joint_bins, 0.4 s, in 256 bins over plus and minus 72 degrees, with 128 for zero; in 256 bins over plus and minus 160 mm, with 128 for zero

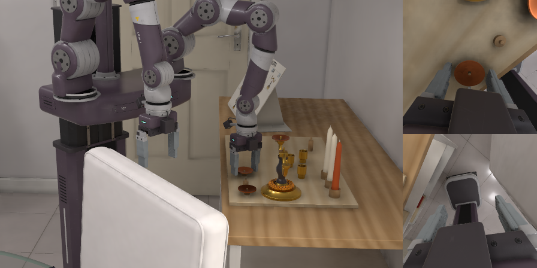R joints -14 12 34 119 0 15 14, 328 -123 196, 0 0 -100, 0 -100 0, 94. L joints 26 46 36 112 -2 -14 -41, 281 294 34, 0 -1 -100, -29 -96 1, 68. Torso joints 809. Base. Camera 1423 -1092 751, -66 68 -32, 71 70 2

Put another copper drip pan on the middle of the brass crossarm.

128 128 128 128 128 128 128 255 128 128 128 128 129 128 127 45 128 128 128 128
